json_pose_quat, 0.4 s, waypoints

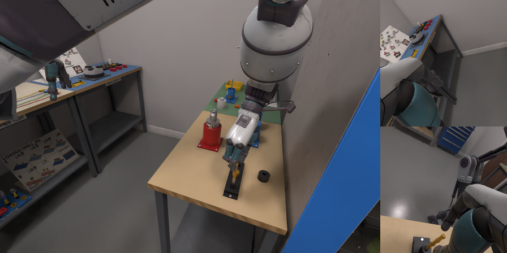R 209 -731 130, -1 0 -100, -57 82 1, 17, tips 21 31 153, 23 84 155, 9 54 93. L 590 -117 272, 0 0 -100, -100 0 0, 119, tips 21 13 152, 30 -130 154, 6 -130 154. Base. Camera -214 -481 538, 84 -18 -51, -20 -98 2
{"right": {"position": [0.209, -0.731, 0.130], "rotation": [0.002, 0.298, -0.954, -0.003], "gripper": 0.017, "thumb": [0.021, 0.031, 0.153], "index": [0.023, 0.084, 0.155], "middle": [0.009, 0.054, 0.093]}, "left": {"position": [0.590, -0.117, 0.272], "rotation": [0.000, -0.707, 0.707, 0.000], "gripper": 0.119, "thumb": [0.021, 0.013, 0.152], "index": [0.030, -0.130, 0.154], "middle": [0.006, -0.130, 0.154]}, "base": [0.000, 0.000, 0.000]}

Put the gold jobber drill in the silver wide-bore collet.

{"right": {"position": [0.209, -0.730, 0.111], "rotation": [0.002, 0.299, -0.954, -0.001], "gripper": 0.018, "middle": [0.009, 0.054, 0.092]}}
